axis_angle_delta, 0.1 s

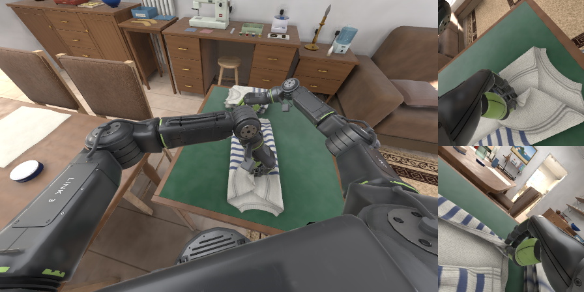R 603 -252 783, 14 37 -92, 33 86 39, 0, tips 16 43 122, 21 58 125, 3 56 125, -13 52 122, -27 54 109. L 310 -188 784, 7 20 -98, 35 91 21, 0, tips 15 -43 123, 21 -57 125, 4 -57 124, -12 -53 122, -28 -55 109. Base. Head -14 52. Camera 107 -10 1245, 59 -15 -79, -24 -97 1

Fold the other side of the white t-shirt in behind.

right position: -0.2 -0.4 -0.1; rotation: 0.98 -0.21 0.02 1.4; gripper: 0.0; thumb: 0.1 1.3 -0.6; index: -0.1 -1.1 -0.4; middle: 0.0 -0.4 -0.2; ring: 0.0 0.1 0.0; little: 0.0 0.1 0.0
left position: -0.2 -0.5 -0.2; rotation: -0.35 -0.39 -0.85 0.1; thumb: 0.2 -1.4 -0.5; index: -0.1 1.0 -0.3; middle: 0.1 0.4 -0.1; ring: 0.0 0.1 0.0; little: 0.0 0.1 0.0
base: 0.0 0.0 0.0
